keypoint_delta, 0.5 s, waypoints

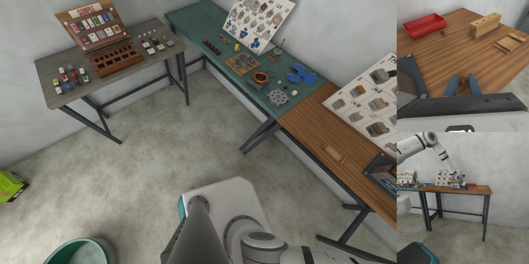R 918 641 -135, 78 62 3, 4 0 -100, 25. Base. Head 74 66. Camera 1463, 0 91 41, 100 0 0

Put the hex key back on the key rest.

R466443500486516499486516499 B500500500 E499500
